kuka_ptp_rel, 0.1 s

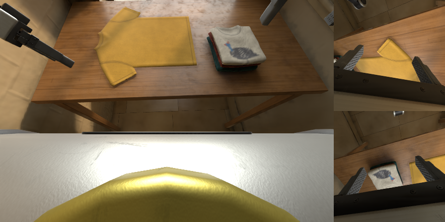R joints 116 61 -83 120 -63 109 -116, 326 -239 1101, 0 0 -100, 0 100 0, 110. L joints 47 84 -39 117 108 -85 2, 356 310 974, 5 -38 -92, 50 81 -31, 110. Torso joints 382. Base. Head 0 69. Camera 96 0 1229, 36 0 -93, 0 -100 0

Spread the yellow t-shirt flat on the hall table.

R: PTP_REL {A1 0.19, A2 -0.14, A3 0.10, A4 -0.24, A5 0.20, A6 0.22, A7 0.01}
L: PTP_REL {A1 6.77, A2 -2.57, A3 -7.36, A4 -0.43, A5 -0.94, A6 -0.29, A7 -2.60}
SET_torso({t1 -1.8})
